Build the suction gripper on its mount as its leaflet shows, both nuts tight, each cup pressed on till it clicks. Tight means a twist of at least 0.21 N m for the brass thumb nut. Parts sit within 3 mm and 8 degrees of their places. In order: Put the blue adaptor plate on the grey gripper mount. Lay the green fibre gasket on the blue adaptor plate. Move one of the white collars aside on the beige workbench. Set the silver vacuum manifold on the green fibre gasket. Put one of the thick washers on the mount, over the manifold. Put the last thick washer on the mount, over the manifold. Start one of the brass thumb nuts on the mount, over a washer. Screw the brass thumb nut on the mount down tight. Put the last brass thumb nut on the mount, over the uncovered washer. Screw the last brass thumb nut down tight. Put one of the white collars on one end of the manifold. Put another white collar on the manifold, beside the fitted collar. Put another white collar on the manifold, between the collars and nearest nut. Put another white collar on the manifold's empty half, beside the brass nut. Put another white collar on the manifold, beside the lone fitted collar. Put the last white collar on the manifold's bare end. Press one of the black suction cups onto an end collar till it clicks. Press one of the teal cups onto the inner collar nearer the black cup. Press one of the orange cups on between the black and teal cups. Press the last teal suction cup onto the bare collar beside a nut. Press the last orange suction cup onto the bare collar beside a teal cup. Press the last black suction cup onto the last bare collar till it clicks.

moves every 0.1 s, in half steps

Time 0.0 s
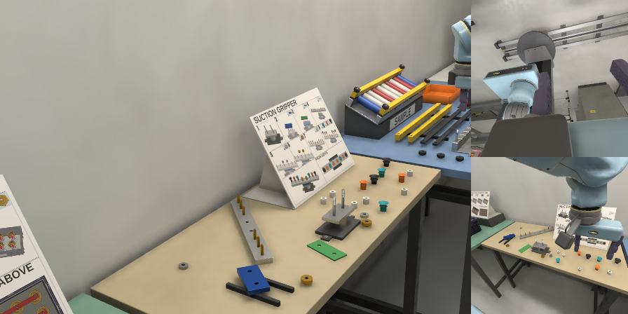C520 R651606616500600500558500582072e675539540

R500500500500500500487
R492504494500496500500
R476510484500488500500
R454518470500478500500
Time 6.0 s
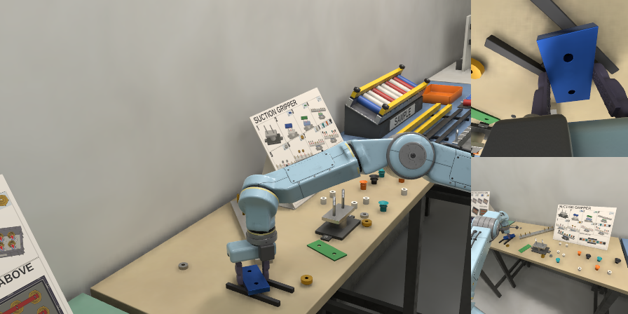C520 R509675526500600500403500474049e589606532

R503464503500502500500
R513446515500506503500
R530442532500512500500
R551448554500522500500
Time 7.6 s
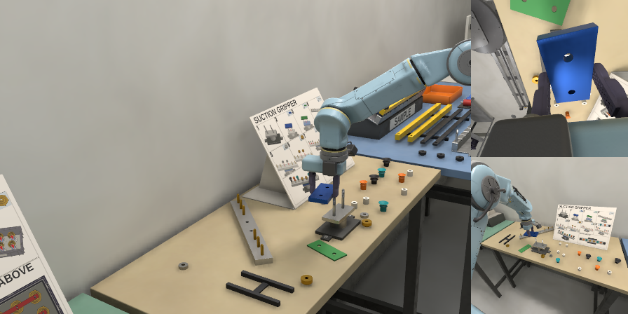C520 R559647578500600500411500546049e630561556

R557482559502524499500
R540500542502516499500
R520518520500508500500
R505514506500504500500
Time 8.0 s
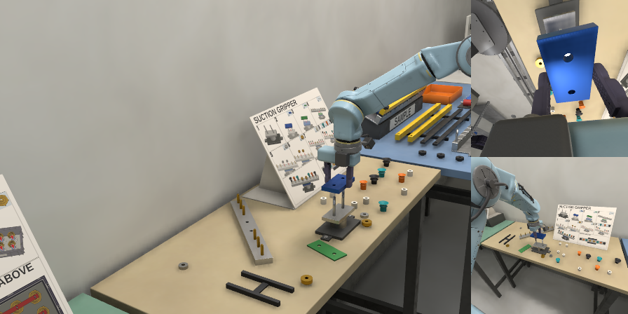C520 R568646587500600500418500557049e635558558

R501504502
hold
hold
R500502500
R502506499
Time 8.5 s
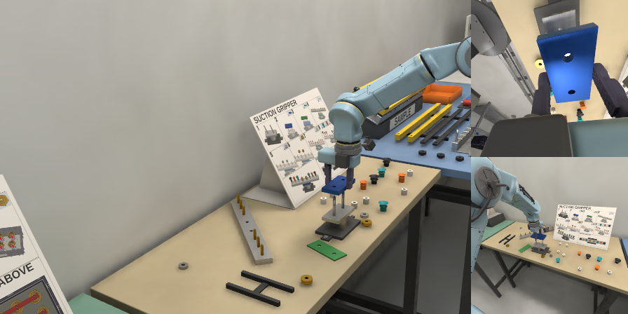C520 R568647587500600500419500558049e635559559

R502508499
R500508500
R500510500
R502510499
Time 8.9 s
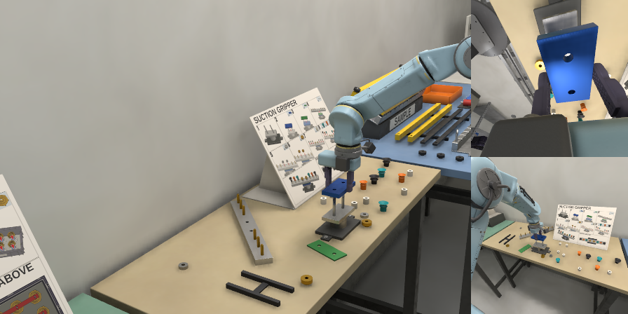C520 R568650587500600500419500558049e634559559

R502508499
R498508501
R498510501
R500510500
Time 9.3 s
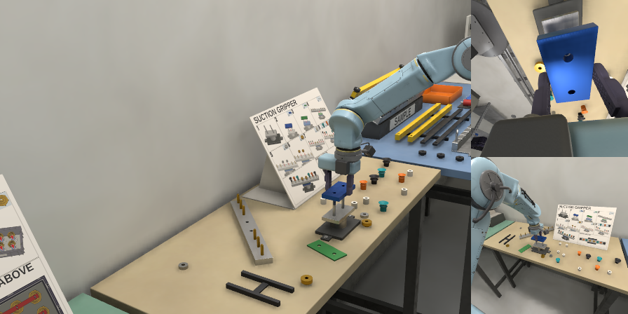C520 R568652587500600500418500558049e633560560

R502510499
R500508500
R500508500
R500510500
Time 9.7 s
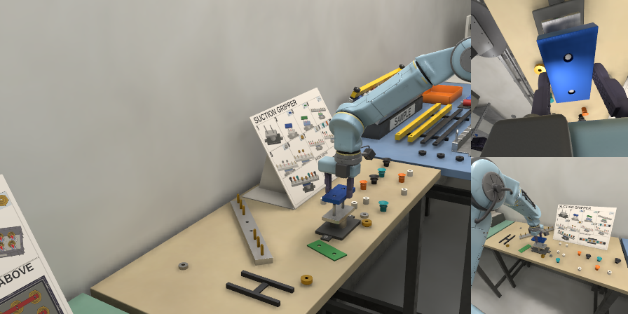C520 R568654587500600500419500558049e633561560

R500510500
R500510500
R501506502
hold
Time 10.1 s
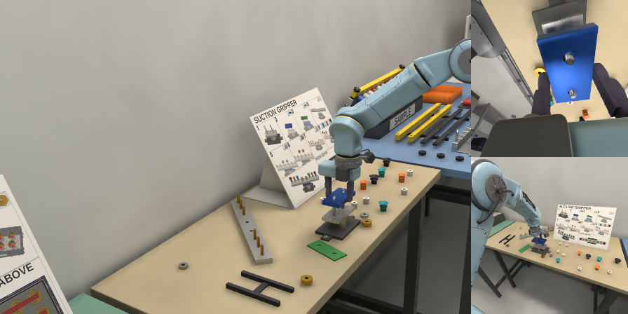C520 R568656587500600500419500558049e632561561

hold
hold
R499502498
R499504498
R499508498
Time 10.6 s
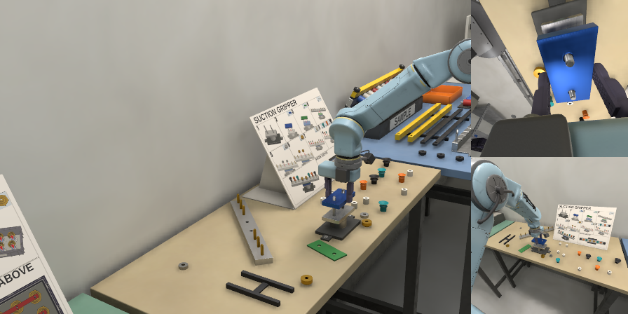C520 R568657587500600500418500558049e632562561

R499510498
R499510498
R497510500
R497510500
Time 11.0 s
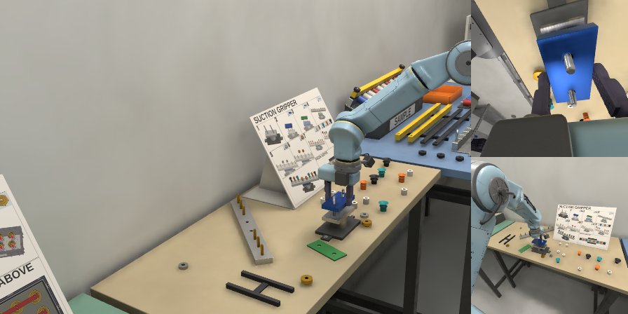C520 R568659587500600500419500558049e631563561

R500510500
R500508500
R500510500
R499510498
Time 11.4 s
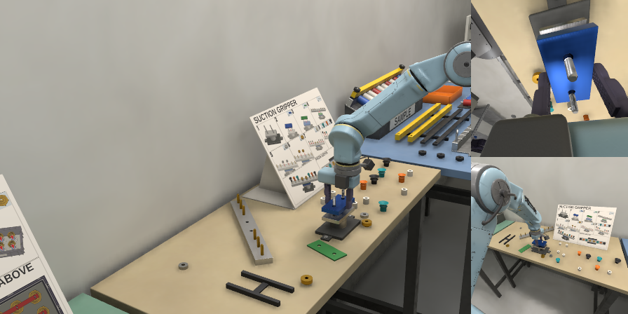C520 R568662587500600500419500558049e630563562

R499510498
R500508500
R500510500
R502510499
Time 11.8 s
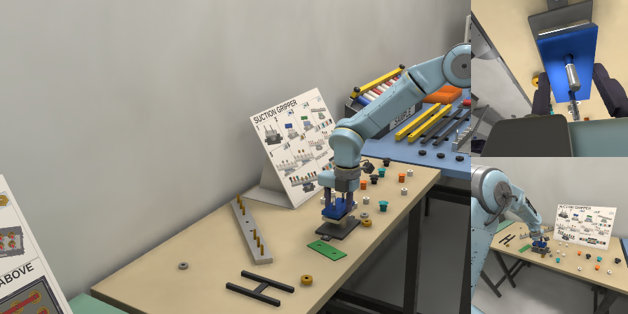C520 R568664587500600500419500558049e629564563

R502510499
R499506498
hold
hold
R500500500500500500515
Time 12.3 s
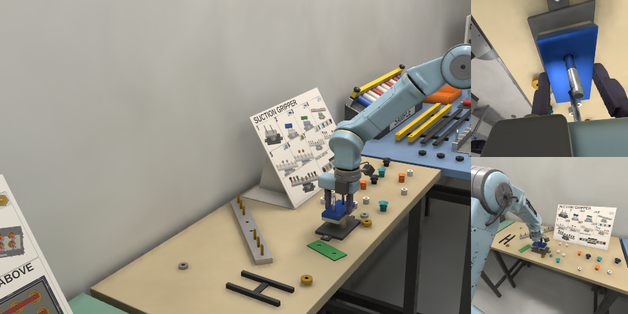C520 R568665587500600500419500558049e629565563

R500500500500500500507
hold
hold
hold
R502500499
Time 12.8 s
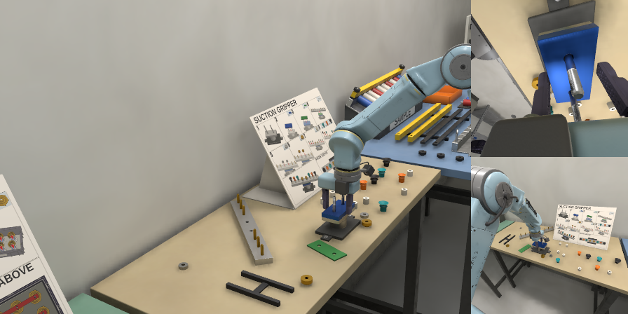C520 R568665587500600500419500558056e629565563

R502496499
R502480499
R497466497500504500500
R491458486500522500500
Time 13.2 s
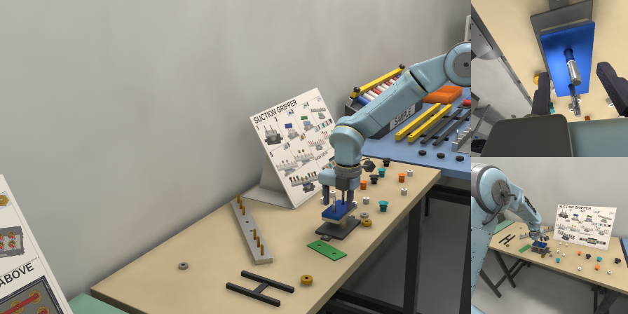C520 R568661586500600500419500559056e630563562

R482456476500542500500
R476460465500558500500
R471466462500570500497
R468474459500574500507
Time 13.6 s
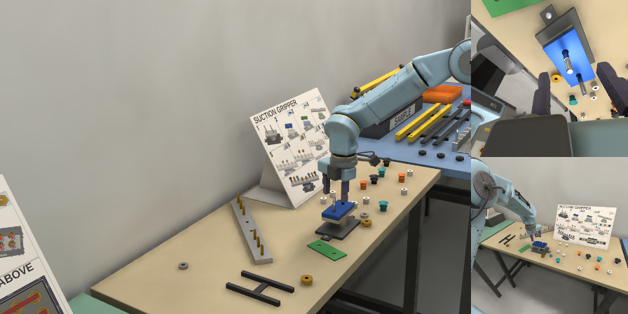C520 R563652579500600500450500587054e629560553

R467474460500574500500
R468474462500574500500
R469476463500572500500
R469480460500574500500
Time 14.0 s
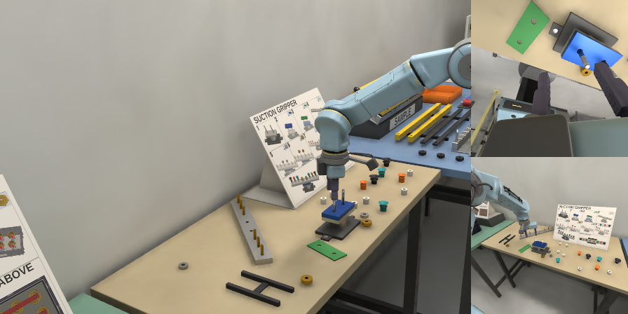C520 R556647571500600500505500600053e625560544

R469486460500574500500
R467498460499576498500
R467514460499574498500
R471544462500568500500
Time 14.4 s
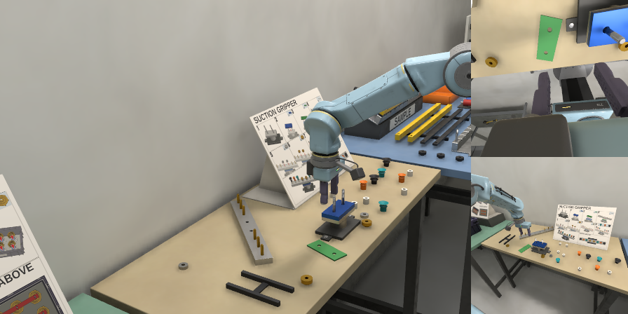C520 R549646562500600500558500581053e619562537

R477568467500560500500
R485584479500540500500
R492584491500520500500
R497566497
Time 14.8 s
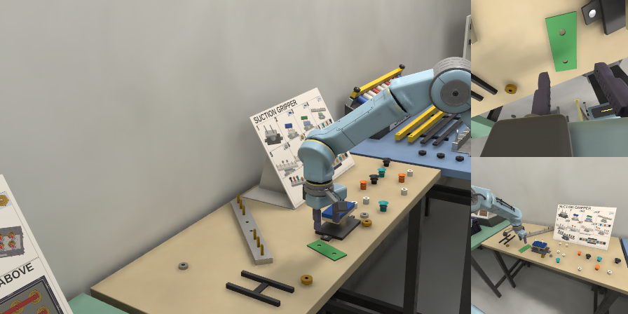C520 R546663557500600500581500559053e611569533

R500546500
R501522502
hold
hold
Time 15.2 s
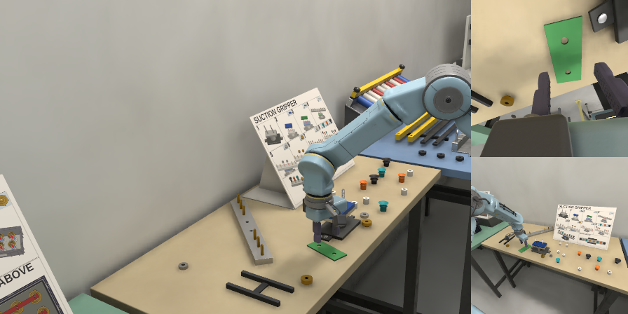C520 R546669557500600500581500559053e609572534

hold
R502512499
R504524499500502500500
R503530500
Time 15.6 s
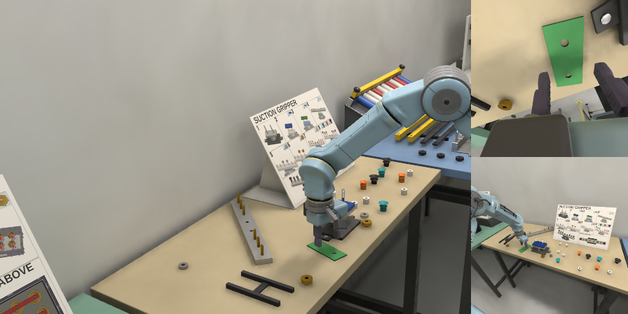C520 R546673557500600500581500558053e608573534

R498528501
R498526501
R500524500500500500493
R504514502
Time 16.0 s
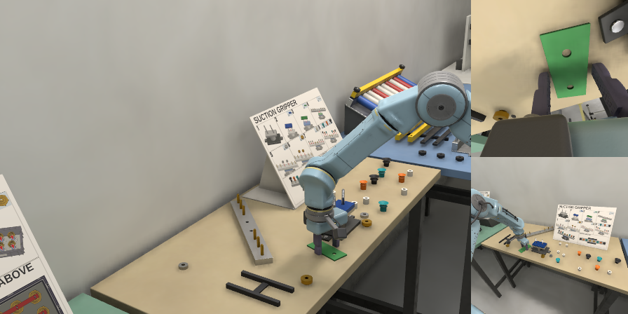C520 R546678557500600500581500558047e605576535

R503504503
R503500503
hold
R502500499500500500460
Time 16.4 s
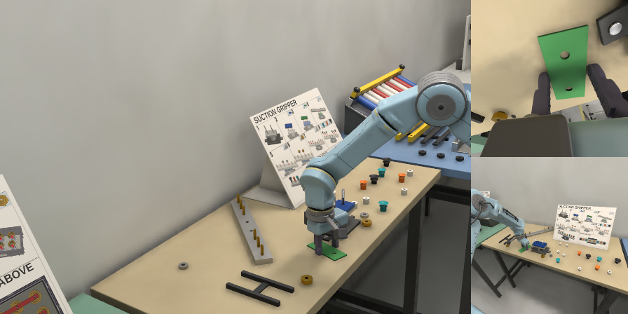C520 R546678558500600500581500558044e606576535

R502500499500500500460
R500500500500500500490
R500500500500500500490
R500500500500500500490
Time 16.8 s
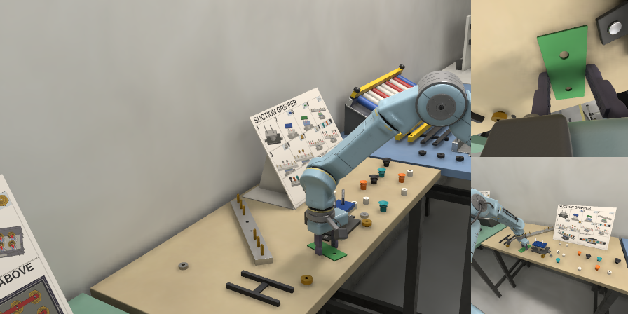C520 R547678558500600500581500558043e606575535

hold
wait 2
R500482500
R500462500
R501436502
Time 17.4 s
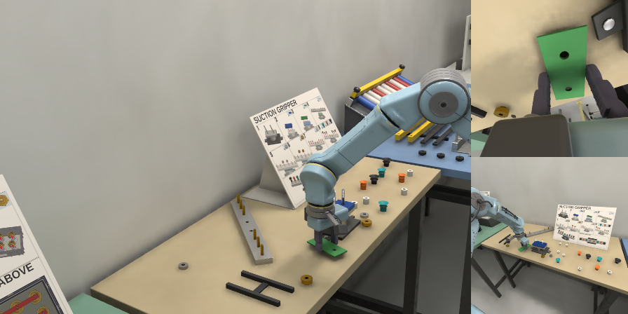C520 R547674557500600500581500558043e607573534

R504420505500502500500
R506408516500514500500
R510410531500528500500
R516432550500548500500
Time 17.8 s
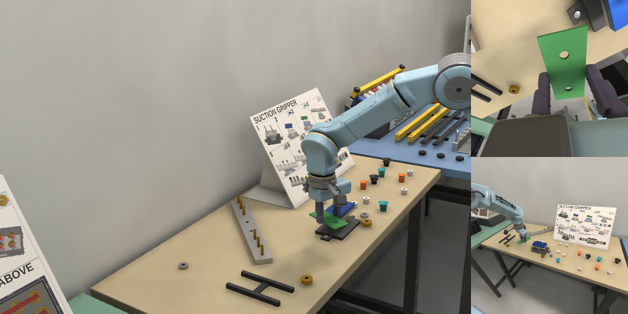C520 R548655561500600500587500549043e614566533

R521452566500564500500
R522470573499572498500
R523482574499574498500
R525488573500572500500
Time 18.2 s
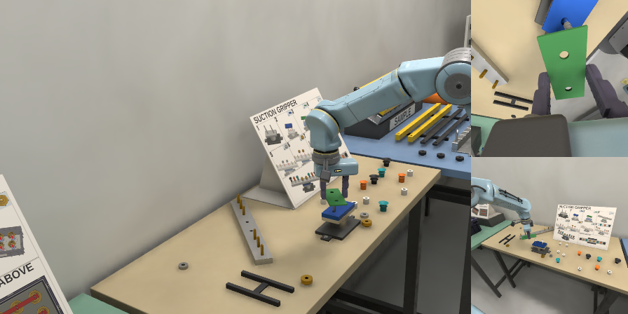C520 R552648574500600500600500506043e616564536

R524488572500570500500
R521490569500568500500
R519496560500558500500
R516510541500540500500
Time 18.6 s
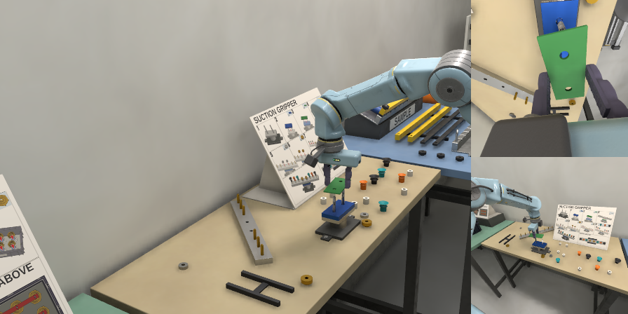C520 R558645591500600500587500450043e615567540

R510520521500520500500
R502516506500508500500
hold
hold
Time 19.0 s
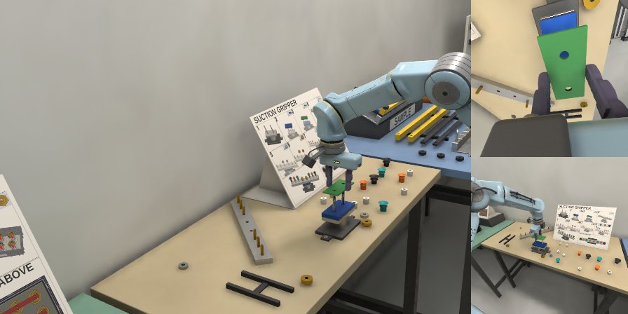C520 R559648594500600499581500442043e614568541

R500502500
R500506500
R500508500
R500510497500502500500
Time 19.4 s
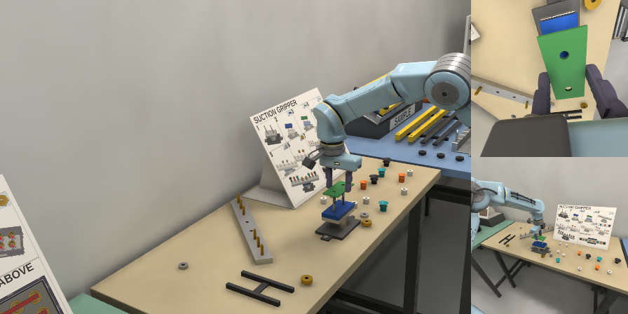C520 R559649594500600499582500442043e614568542

R500512497
R500512500
R501510502
R501510502
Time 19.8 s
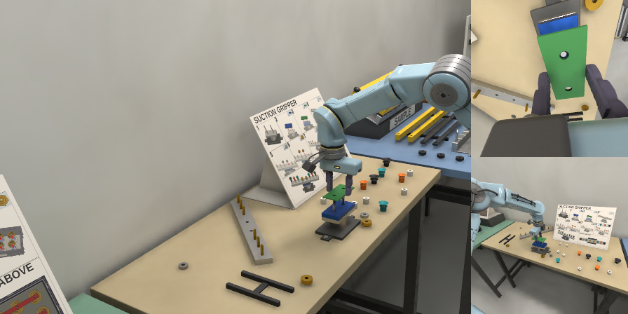C520 R559652594500600499581500441043e613569542

R500510500
R500510500
R500510500
R500510500
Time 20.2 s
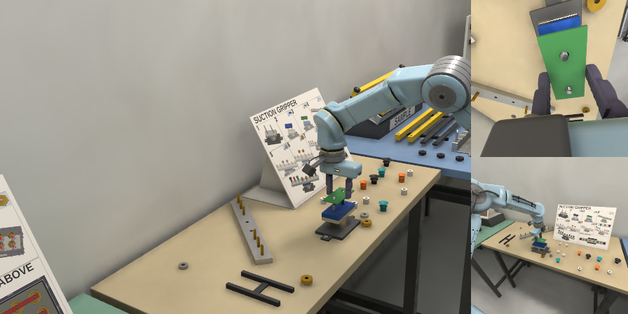C520 R559654594500600499581500441043e612570542

R502510499
R502510499
R500510500
hold
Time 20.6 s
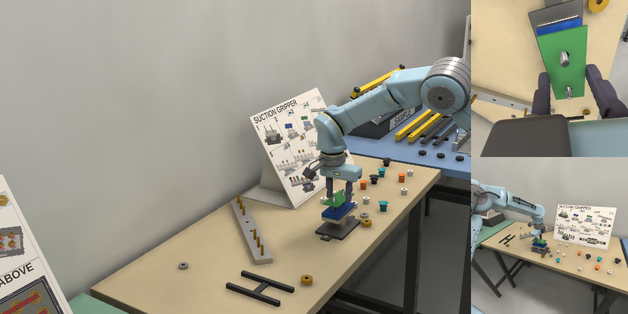C520 R559656593500600499581500441043e612570542

hold
hold
R498502501
R497504500
R499508498
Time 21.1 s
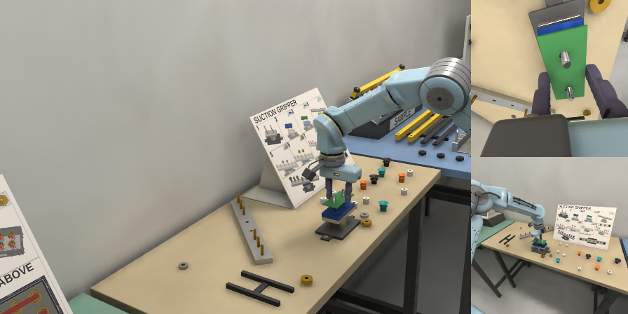C520 R559657594500600499581500441043e611571542

R500510500
R500510500
R500512500
R500510500
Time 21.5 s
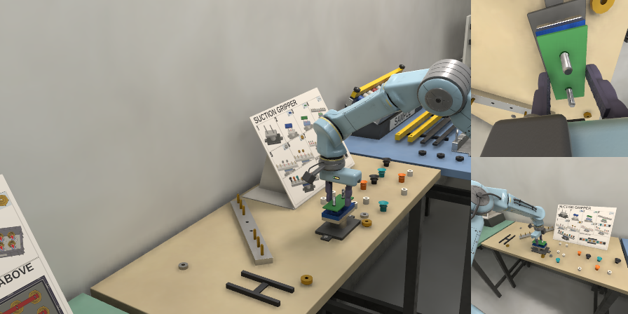C520 R559660593500600499581500441043e611572542

R498510501
R498510501
R500510500
R498510501
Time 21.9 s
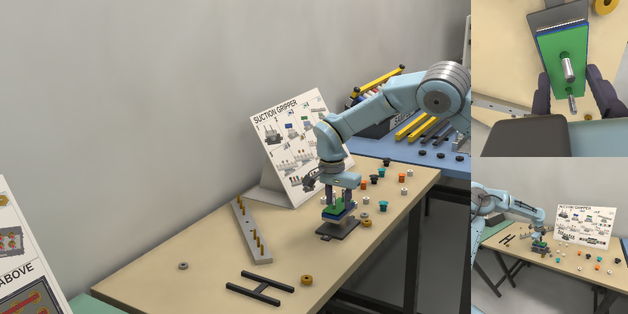C520 R559662594500600499581500441043e610573543

R498508501
R498506501
hold
hold
R500500500500500500500
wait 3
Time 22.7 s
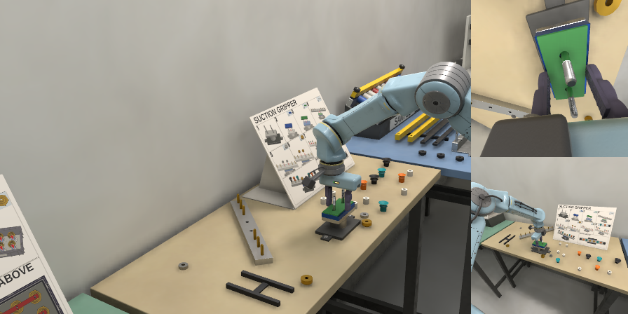C520 R559663594500600499581500442043e610573543

R500500500500500500514
R500500500500500500507
hold
hold
R498500501
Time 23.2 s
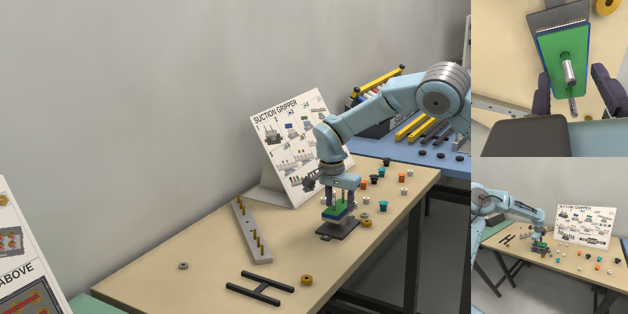C520 R559663594500600499581500442050e610573543

hold
R497496503
R498480501
R499460498
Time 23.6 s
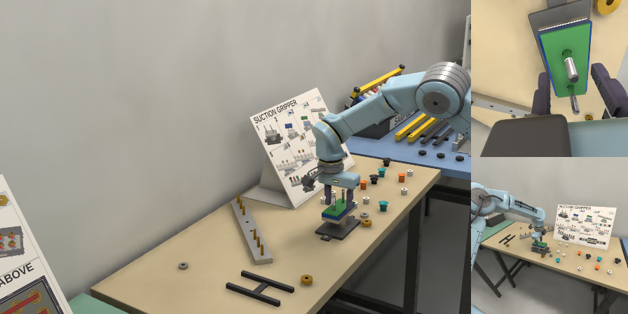C520 R558662594500600499581500442050e610573543

R499438498
R505436509500500500478
R521452535
R536484559
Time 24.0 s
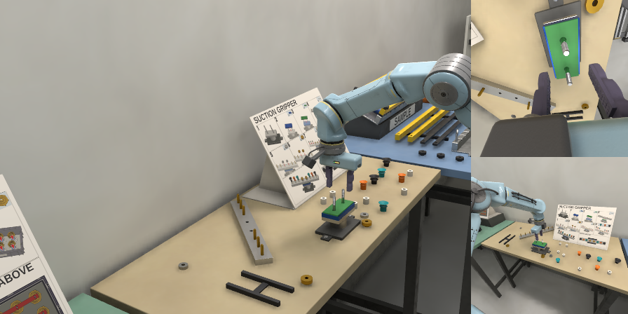C520 R560649597500600500581500442042e614568543

R545518572
R548542572
R548552572
R542552569
